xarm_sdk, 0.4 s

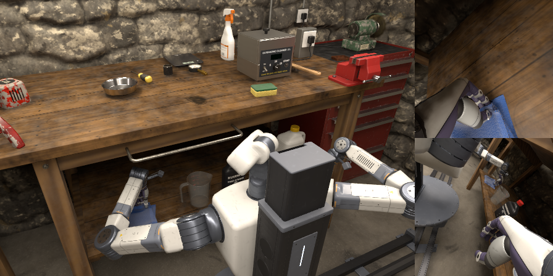R 198 -394 621, 0 -2 -100, 50 87 -1, 30, tips 15 24 125, 21 70 126, 4 69 125, -13 70 121, -28 72 109. L 582 281 457, -26 -1 -97, -97 1 26, 4, tips 15 -30 125, 22 -48 125, 4 -49 125, -12 -47 122, -28 -49 109. Base. Camera -574 456 1477, 79 -35 -50, -41 -91 -2
right.set_servo_cartesian([197.7, -393.6, 620.6, -179.3, 0.6, 150.3])
right.set_gripper_position(268)
right.move_thumb(15.0, 24.3, 124.5)
right.move_index(20.8, 69.7, 125.8)
right.move_middle(4.2, 69.3, 125.5)
right.move_ring(-12.6, 69.5, 121.3)
right.move_little(-28.0, 71.9, 109.3)
left.set_servo_cartesian([582.3, 281.2, 456.9, 165.2, -0.5, -90.2])
left.set_gripper_position(38)
left.move_thumb(14.8, -29.6, 124.6)
left.move_index(22.2, -48.5, 125.1)
left.move_middle(4.0, -49.4, 125.2)
left.move_ring(-12.1, -47.5, 122.1)
left.move_little(-27.7, -48.7, 109.3)
base.move(0.0, 0.0, 0.0)

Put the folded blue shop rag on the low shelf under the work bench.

right.set_servo_cartesian([197.7, -393.7, 620.5, -179.3, 0.6, 150.3])
right.set_gripper_position(267)
right.move_thumb(14.9, 23.9, 124.5)
right.move_index(20.8, 70.4, 125.7)
right.move_little(-27.9, 71.8, 109.3)
left.set_servo_cartesian([585.7, 281.8, 448.9, 165.0, -0.2, -90.2])
left.set_gripper_position(96)
left.move_thumb(15.2, -30.7, 124.1)
left.move_index(22.0, -61.9, 126.1)
left.move_middle(4.1, -61.3, 125.1)
left.move_ring(-12.7, -65.0, 123.1)
left.move_little(-28.8, -66.0, 110.4)
base.move(0.0, 0.1, 0.0)
